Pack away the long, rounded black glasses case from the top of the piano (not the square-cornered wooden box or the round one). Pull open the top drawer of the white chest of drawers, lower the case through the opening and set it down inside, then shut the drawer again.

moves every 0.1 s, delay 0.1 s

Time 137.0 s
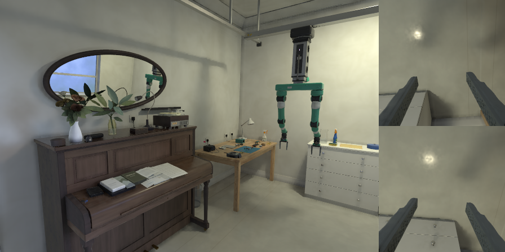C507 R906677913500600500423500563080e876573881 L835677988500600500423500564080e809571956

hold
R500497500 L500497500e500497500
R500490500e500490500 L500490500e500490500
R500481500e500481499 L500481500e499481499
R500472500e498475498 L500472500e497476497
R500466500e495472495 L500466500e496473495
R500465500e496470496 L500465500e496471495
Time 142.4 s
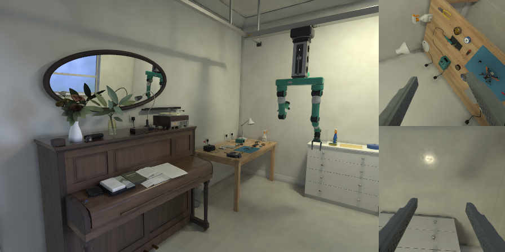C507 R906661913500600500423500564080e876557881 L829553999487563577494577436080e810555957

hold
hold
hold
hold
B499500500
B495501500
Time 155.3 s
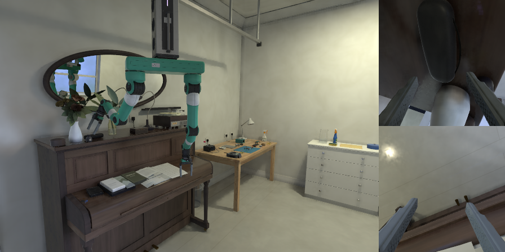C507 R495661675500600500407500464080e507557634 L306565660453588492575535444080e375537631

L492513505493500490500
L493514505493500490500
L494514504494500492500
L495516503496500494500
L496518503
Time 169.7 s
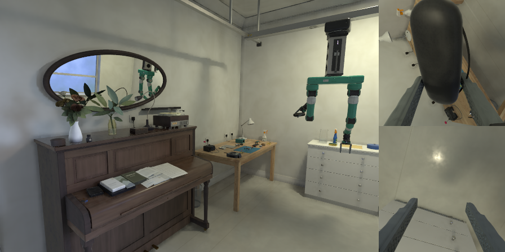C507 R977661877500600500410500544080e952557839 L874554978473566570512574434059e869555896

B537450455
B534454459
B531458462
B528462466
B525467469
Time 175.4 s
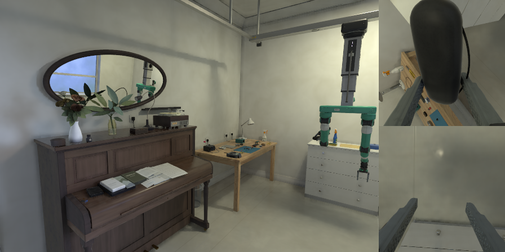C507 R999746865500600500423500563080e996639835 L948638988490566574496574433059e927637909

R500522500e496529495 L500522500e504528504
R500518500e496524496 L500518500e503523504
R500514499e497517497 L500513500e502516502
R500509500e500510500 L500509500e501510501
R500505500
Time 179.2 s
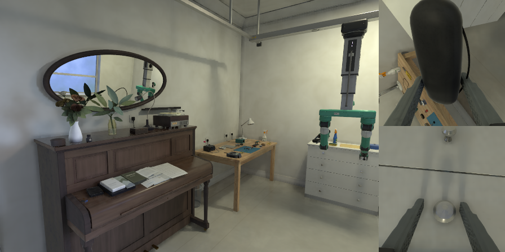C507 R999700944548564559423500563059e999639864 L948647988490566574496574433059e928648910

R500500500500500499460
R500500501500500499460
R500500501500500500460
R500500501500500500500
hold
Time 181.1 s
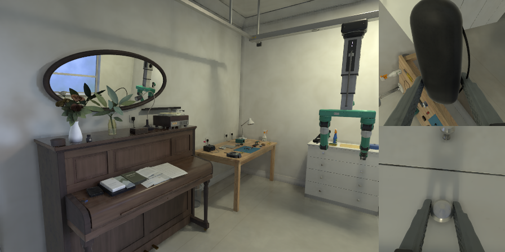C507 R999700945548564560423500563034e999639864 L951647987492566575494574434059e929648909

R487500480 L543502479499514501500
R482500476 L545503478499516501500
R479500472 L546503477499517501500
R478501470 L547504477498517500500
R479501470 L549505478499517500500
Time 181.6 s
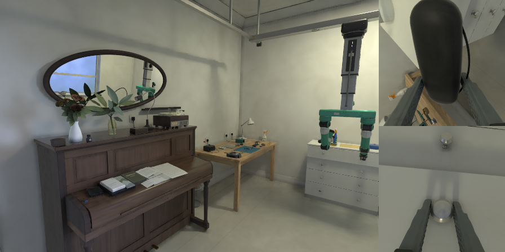C507 R999700940548564559423500563034e999644856 L965647982503567575483574435059e931648908

R476501467 L549506478499517500500
R473500463 L548506478499517500500
R469500458 L546506477499517500500
R467500454 L546505477498517501500
R466501452 L546505477498516501500
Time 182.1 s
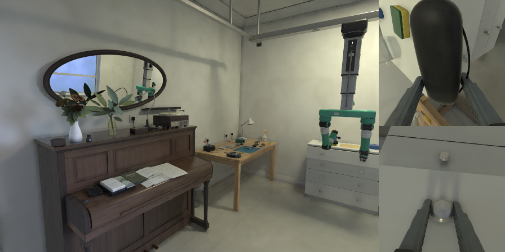C507 R999700926548564559423500563034e999649843 L985649973521568571466573440059e935647907

R465501451 L545504478499516501500
R465502452 L543503479499514500500
R466502454 L540503481499513500500
R469503458 L535502483499511500500
R472503461 L529502486499510500500
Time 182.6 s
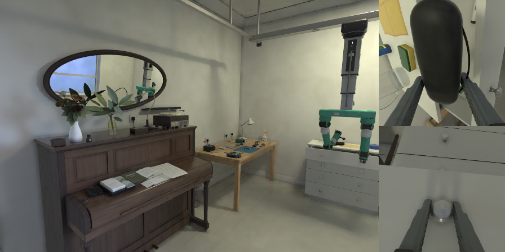C507 R999700909548564560423500563034e988649825 L999651965533569564454571447059e940646906

R476503465 L522501488499508500500
R479502468 L517500490499506500500
R482502471 L510500492
R485502474 L506500495
R488501477
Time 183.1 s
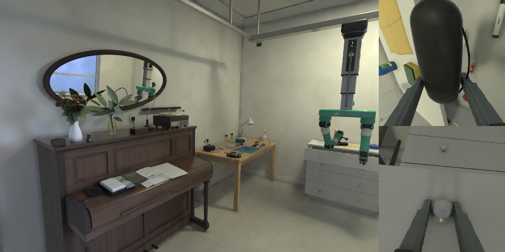C507 R999700897549564560423500563034e978646814 L999651962539570560448571452059e943645907

R490501481
R493501485
R496501489
R499501492
hold
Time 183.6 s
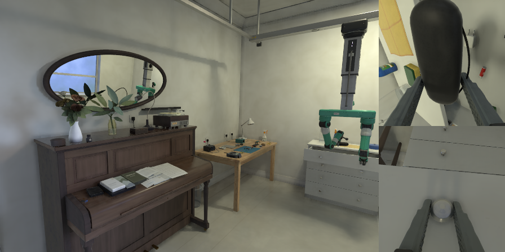C507 R999700891548563560422499563034e973643809 L999651961539570560448570452059e944645907

hold
hold
hold
hold
L502501495
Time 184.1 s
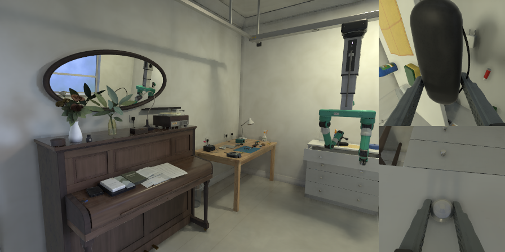C507 R999700891548564560422499563034e973643809 L999651961539570560448570452059e944645907

hold
hold
hold
hold
L494505503499499502500
L486511509498497504500
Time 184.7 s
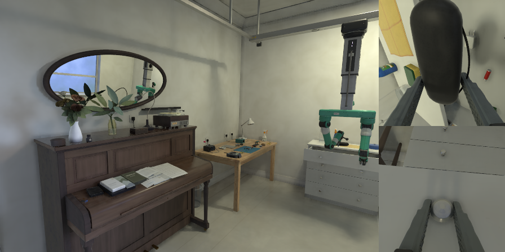C507 R999700891548564560423499563034e973643809 L999652961539570560448570452059e943645906

L474521518496495507500
L465529524494493509500
L458533529493492511500
L454534531493491512500
L452535532493491513500
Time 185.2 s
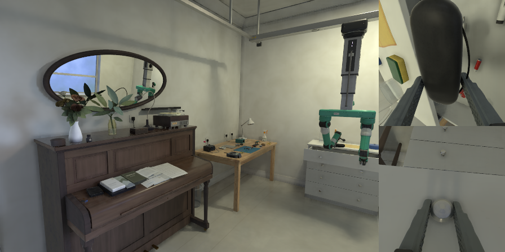C507 R999700891548564560422499563034e973643809 L999659968529576558445563445059e940646909

L452537532493491514500
L456538529492491514500
R502501495 L462538525491492515500
L473538515489494515500
L481540505488496516500
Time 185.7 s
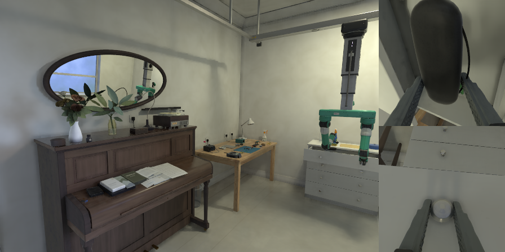C507 R999700891548564560422499563034e973643809 L983674981508585552442546433059e937645913

L488543497486498517500
L492545493486498517500
L495546493487499514500
L497546494488499511500
L498542494491500508500
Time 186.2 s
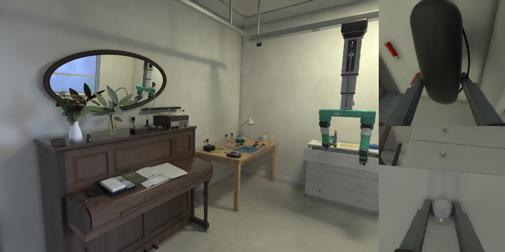C507 R999700891548564560422499563034e973643809 L977690982486592536438520424059e943642920

L498536494493500505500
L500529494
L500525495497500501500
L501521496
L501519496
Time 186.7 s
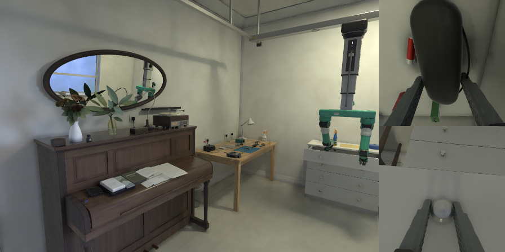C507 R999700891548564560423499563034e973643809 L976703981478594528437508423059e946639923

L501513496
L502508496
L501508495
hold
hold
L501508495499501501514
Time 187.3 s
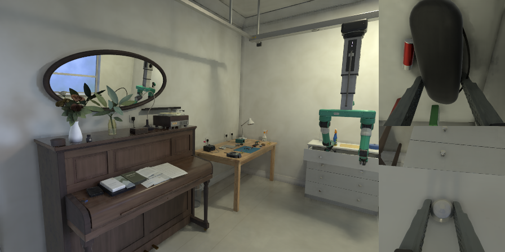C507 R999700891548564560423499563034e973643809 L976707981479594527437508423059e946639923

hold
hold
hold
hold
hold
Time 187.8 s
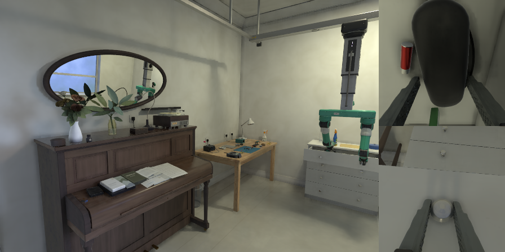C507 R999700890548564560423499563034e973643809 L976709980478594527437507423073e947639924

L502502498
hold
L502496498
L502487498
L502473499502500498500
L503460500504500496500
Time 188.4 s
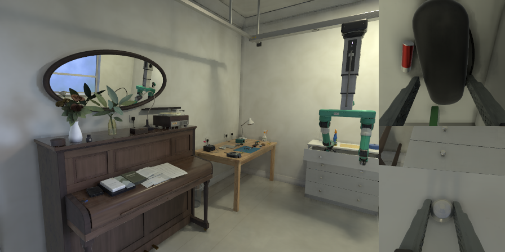C507 R999700890548564560423499563034e973643809 L976707981478594527437507423073e947639924

L504452502507500493500
L506448504510500490500
L508448505513500487500
L509450504514501485500
L509452502515501483500
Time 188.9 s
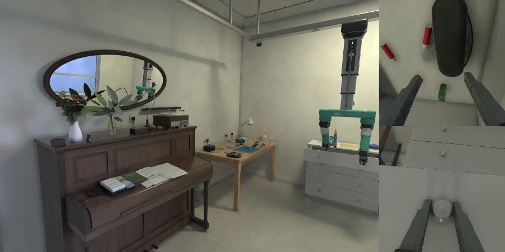C507 R999700890548564560423499563034e973643809 L977691982487592536438520424073e942642920

L507454499515501482500
L503454497515501482500
L499455494515502483500
L496458492514502484500
L496463492513502486500
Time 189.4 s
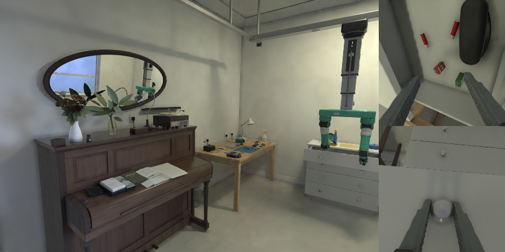C507 R999700890548564560423499563034e973643809 L978672983508584554445549433073e935646913

L497469492510501488500
L498476493508501491500
L500483495506501493500
hold
hold
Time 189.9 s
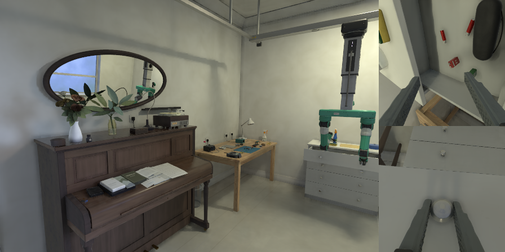C507 R999700890548564560423499563034e973643809 L977660980522573565452566442073e928649906

L501499498
hold
hold
R504501497
R506501500 L502501498
R510500504
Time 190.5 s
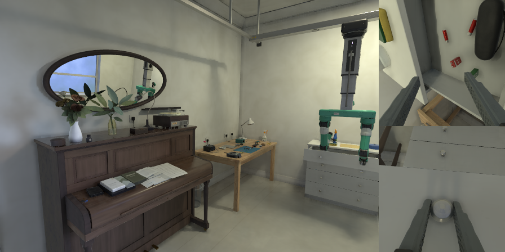C507 R999700890548564560423499563034e973643809 L976659980523572566453568443073e927649906

R515500510
R521499518
R527499525
R532498531
R535497536
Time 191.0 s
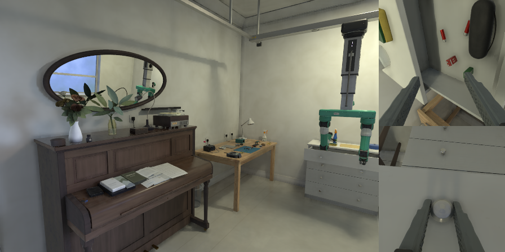C507 R999700895548564560423499563034e977645813 L976659980523572566453567443073e927649906

R538497539
R540497541
R539497540
R538498538
R536500536
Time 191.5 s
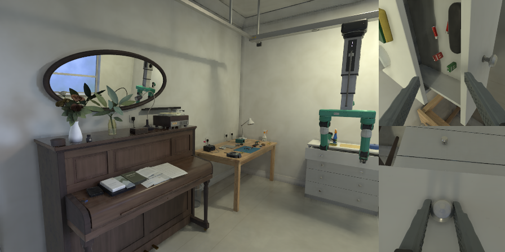C507 R999700910548565559423499563034e989650828 L976659980523572566453567443073e927649906

R534501535
R532501533
R530500530
R528500526
R526500524
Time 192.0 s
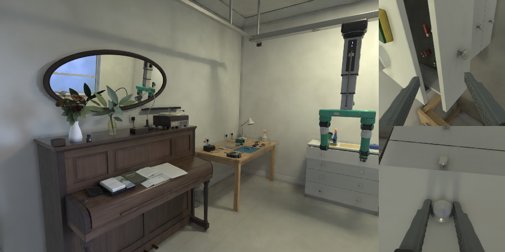C507 R999700925548564560423499563034e999649842 L977659980523572566453568443073e927649906

R525499523
R524499522
R523499520
R521498519
R520498517
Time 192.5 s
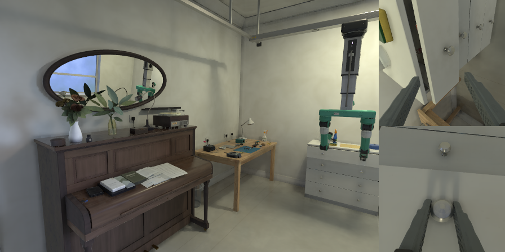C507 R999700934548564560423499563034e999646853 L976659980523572566453568443073e927649906

R518498516
R517499514
R515499511
R514500509
R512500508
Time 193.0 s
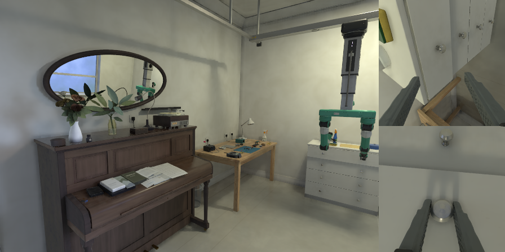C507 R999700942548564560423499563034e999642860 L977659980523572566453568443073e927649906

R510500506
R508500503
R506500500
R507500500
hold
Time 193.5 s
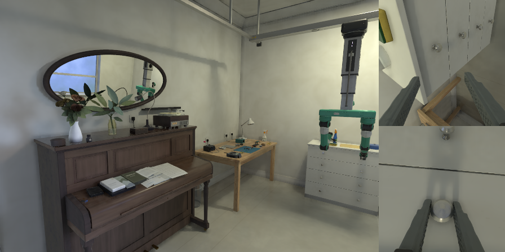C507 R999700945548564560422499563034e999639864 L976659980523572566453567443073e927649906

hold
hold
hold
hold
R506500499499500499530
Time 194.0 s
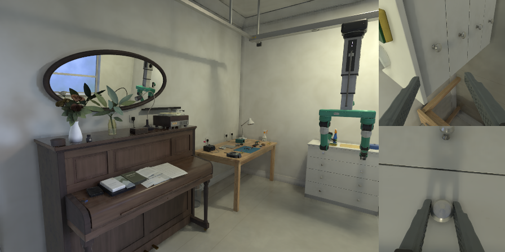C507 R999700945548564560422499563034e999638864 L976659980523572566453567443073e927649906

R505500498
hold
R502500497
R495498493
R487496486500500500500
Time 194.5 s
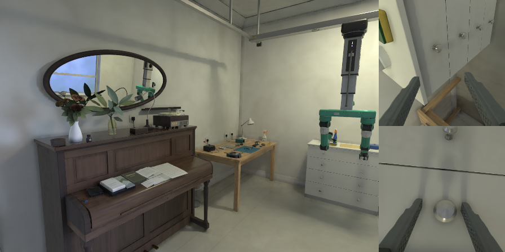C507 R999700944549564559423500563064e999639864 L977659980523572566453567443073e927649906

R478492474
R472488465
R469485461
R469485461
R470486465
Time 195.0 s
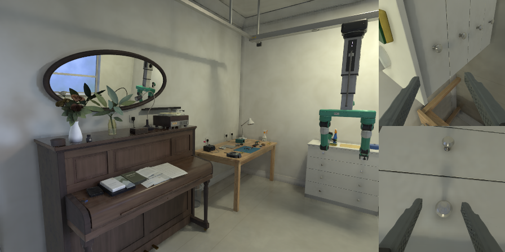C507 R999696934549564559423500563064e999646853 L977659980523572566453567443073e927649906

R472488470
R476490475
R481492480
R489495487
R495497493
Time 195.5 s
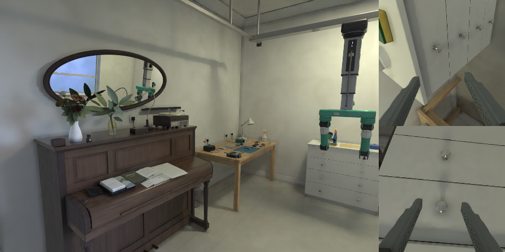C507 R999692923549564559423500563064e999650840 L977659980523572566453567443073e927649906

hold
hold
hold
hold
hold
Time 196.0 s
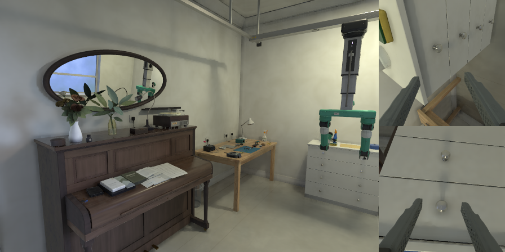C507 R999691921549564559423500563064e998650838 L977659980523572566453567443073e927649906

hold
hold
hold
hold
hold
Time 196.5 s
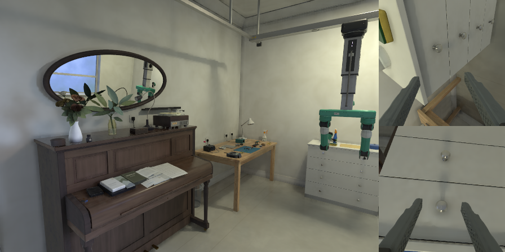C507 R999691921549564559423500563064e998650838 L977659980523572566453567443073e927649906

done
